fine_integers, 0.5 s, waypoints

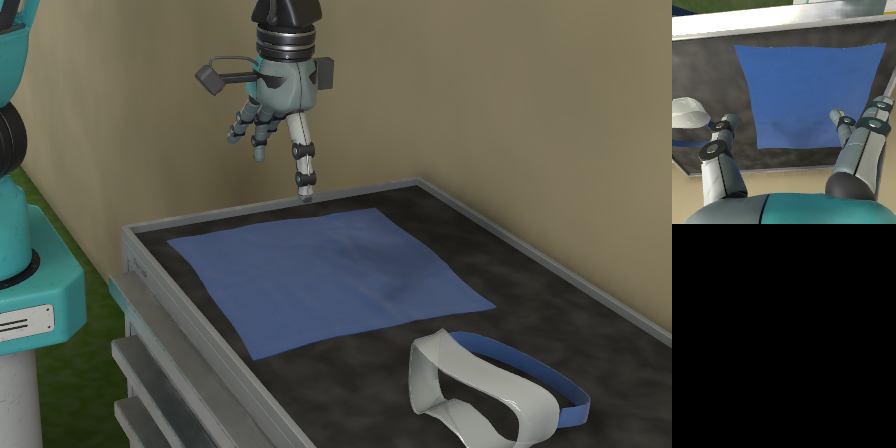R 283 -351 1130, 0 1 -100, 1 100 1, 98, tips 0 -58 122, 19 85 110, 0 55 124, -19 85 110. Camera -180 -1261 1528, 46 79 -41, 87 -49 5
28330,-35078,113003,-234,-31378,-227,9849,0,-5784,12227,1935,8500,10964,0,5545,12365,-1934,8500,10964

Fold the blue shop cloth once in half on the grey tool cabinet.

32995,-39610,108102,-5,-31425,-13,6624,0,-4334,12197,1935,8602,10872,0,3547,12307,-1935,8602,10872
